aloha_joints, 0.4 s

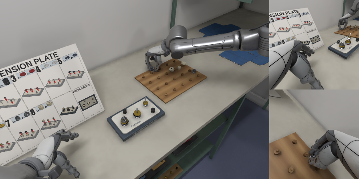R joints 55 73 -66 95 65 -42 32, 719 -421 24, 1 0 -100, 98 21 1, 10, tips 16 35 134, 26 61 136, 7 63 135, -10 43 72. L joints 62 75 -72 117 -106 26 -134, 532 127 78, -6 -45 -89, -91 40 -15, 104, tips 9 10 133, 25 -112 135, 6 -113 135, -11 -113 131. Torso joints 680. Base. Camera 189 160 601, 56 -47 -68, -67 -74 -4
[1.084, 1.305, -1.250, 2.045, -1.853, 0.456, -2.334, 1.00, 0.009, 0.010, 0.133, 0.025, -0.112, 0.135, 0.006, -0.113, 0.135, -0.011, -0.113, 0.131, 0.956, 1.277, -1.159, 1.662, 1.136, -0.726, 0.565, 0.10, 0.016, 0.035, 0.134, 0.026, 0.061, 0.136, 0.007, 0.063, 0.135, -0.010, 0.043, 0.072, 0.680, 0.000, 0.000, 0.000]

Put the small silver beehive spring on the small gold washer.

[1.084, 1.306, -1.250, 2.045, -1.853, 0.456, -2.334, 1.00, 0.009, 0.010, 0.133, 0.025, -0.112, 0.135, 0.006, -0.113, 0.135, -0.011, -0.113, 0.131, 0.955, 1.277, -1.159, 1.663, 1.135, -0.725, 0.565, 0.00, 0.017, 0.041, 0.132, 0.025, 0.060, 0.135, 0.007, 0.062, 0.134, -0.010, 0.043, 0.069, 0.680, 0.000, 0.000, 0.000]
